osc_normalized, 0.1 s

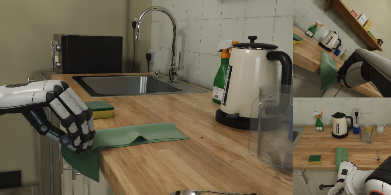R 543 183 929, 61 -15 -78, 76 -19 63, 0, tips 20 53 178, 29 73 179, 4 75 180, -18 71 173, -39 74 156. Camera 438 -448 1156, 36 91 -21, 93 -36 3

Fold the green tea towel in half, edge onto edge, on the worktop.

[-0.016, 0.003, -0.008, 0.011, 0.052, 0.000, 0.08, 0.000, -0.281, 0.013, 0.000, 0.208, 0.001, 0.001, 0.207, -0.007, -0.007, 0.183, -0.010, 0.016, 0.169, -0.030]
